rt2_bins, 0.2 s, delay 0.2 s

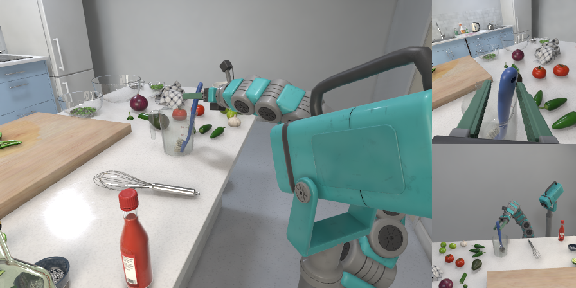R 554 81 1100, 94 26 -22, 21 -95 -23, 42. Camera -230 435 1332, 79 -44 -42, -48 -88 2

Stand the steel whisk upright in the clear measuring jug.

0 128 128 128 128 128 128 96
